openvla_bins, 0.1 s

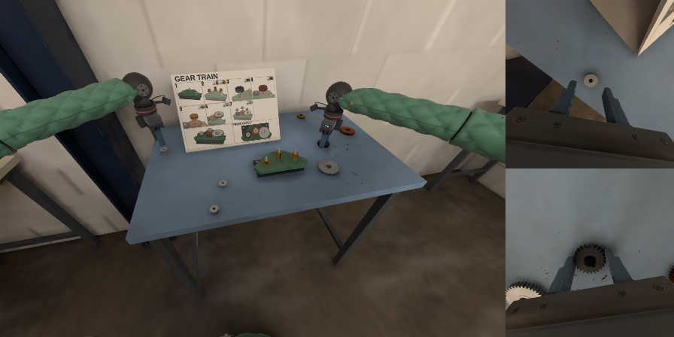R 314 -116 818, 0 73 68, 53 -58 63, 51. L -380 -116 754, 0 73 68, 68 50 -54, 44. Camera 486, 0 -73 -68

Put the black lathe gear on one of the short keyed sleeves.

128 126 126 128 128 128 95 128 128 128 128 128 128 103
